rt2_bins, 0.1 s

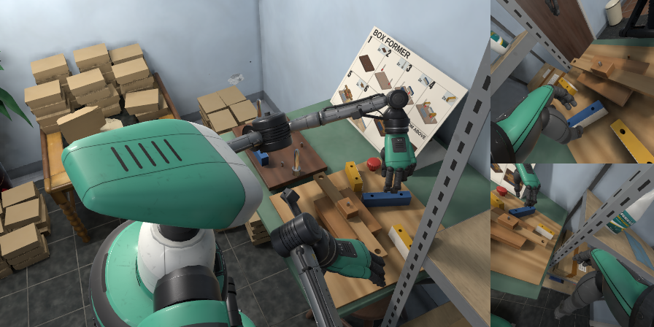R 381 -105 1005, 0 0 -100, 100 0 0, 96, tips 15 -12 123, 21 106 124, 4 106 125, -13 107 122, -28 104 102. L 630 191 893, -1 0 -100, 21 98 0, 41, tips 15 -19 124, 24 -75 125, 7 -75 125, -10 -41 66, -21 -39 60. Base. Camera 165 -477 1743, 9 70 -71, 98 -20 -8

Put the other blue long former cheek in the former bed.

0 128 128 128 128 128 128 0 128 128 128 128 128 128 128 128 128 128 128 128 128 128 128 128 126 124 128 128 128 145 128 128 128 128 128 128 128 128 128 128 128 128 128 128 128 128 128 128
